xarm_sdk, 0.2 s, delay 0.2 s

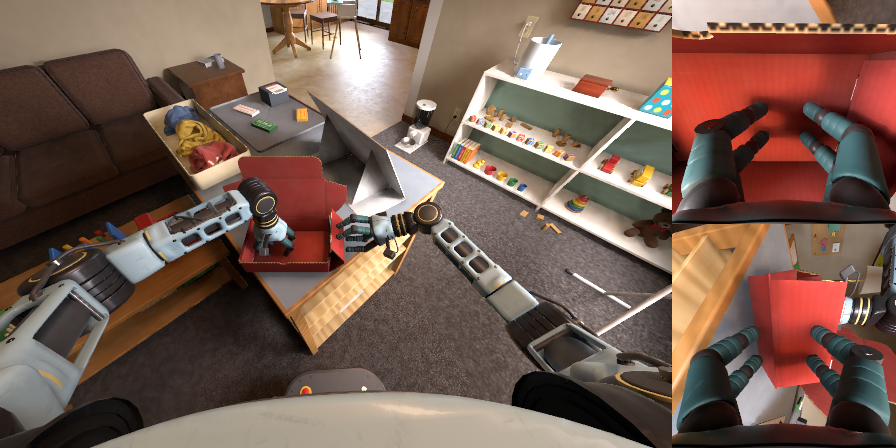R 475 -50 891, 5 92 -39, 2 39 92, 53, tips 18 -33 131, 19 35 131, -19 34 131, -19 -33 131. L 485 152 837, 1 0 -100, 5 100 0, 36, tips 18 28 130, 19 -24 130, -19 -25 131, -19 27 131. Base. Head -3 53. Camera 125 -5 1416, 61 -3 -80, -5 -100 0
right.set_servo_cartesian([475.2, -49.9, 891.4, 112.8, -0.2, 177.0])
right.set_gripper_position(400)
right.move_thumb(18.1, -33.4, 131.3)
right.move_index(18.6, 35.4, 130.9)
right.move_middle(-18.6, 33.9, 131.0)
right.move_ring(-18.6, -33.3, 130.8)
left.set_servo_cartesian([485.2, 151.9, 837.1, 179.9, 0.5, 177.0])
left.set_gripper_position(273)
left.move_thumb(18.4, 27.7, 130.5)
left.move_index(18.6, -24.4, 130.3)
left.move_middle(-18.6, -25.1, 130.6)
left.move_ring(-18.6, 27.0, 130.7)
base.move(0.0, 0.0, 0.0)
head.move(-2.9, 52.6)

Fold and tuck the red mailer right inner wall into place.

right.set_servo_cartesian([477.3, -22.1, 897.0, 119.7, -0.4, 177.0])
right.set_gripper_position(393)
right.move_thumb(18.1, -33.9, 130.9)
right.move_index(18.6, 34.2, 130.8)
right.move_middle(-18.6, 35.9, 131.2)
right.move_ring(-18.6, -33.8, 130.5)
left.set_servo_cartesian([484.0, 152.2, 828.8, 179.9, 0.4, 177.1])
left.set_gripper_position(288)
left.move_thumb(18.4, 27.0, 130.8)
left.move_index(18.6, -26.9, 131.3)
left.move_middle(-18.6, -26.1, 131.1)
left.move_ring(-18.6, 26.3, 130.6)
base.move(0.0, 0.1, 0.0)
